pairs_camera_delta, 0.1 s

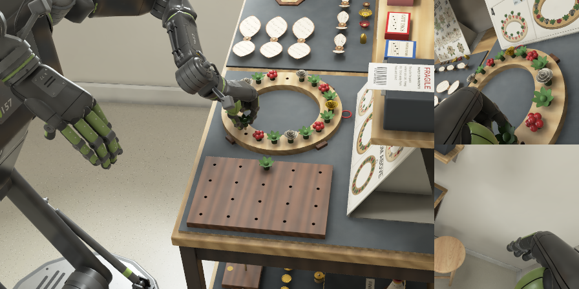R -205 -4 1092, 9 73 68, 90 23 -37, 96, tips 15 -12 123, 21 106 124, 4 106 125, -13 107 122, -28 104 102. L 70 -55 1749, 14 71 69, -82 47 -32, 6, tips 15 -31 124, 16 -59 125, 7 -45 63, -10 -43 56, -22 -42 51. Base. Camera 1217, -9 -73 -68

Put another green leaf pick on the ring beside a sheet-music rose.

R: position x=+0 y=+0 z=+0 rotation rx=+0.1 ry=+0.0 rz=+0.0 | L: position x=+0 y=+1 z=+2 rotation rx=+0.1 ry=+0.0 rz=+0.0 grip=-6 thumb thumb_x=+1 thumb_y=-8 thumb_z=-2 index index_x=+1 index_y=+7 index_z=-3 middle middle_x=+0 middle_y=+0 middle_z=+0 ring ring_x=+0 ring_y=+1 ring_z=+0 little little_x=+1 little_y=+0 little_z=+0 | base forward=+0 left=+0 turn_left=+0.0
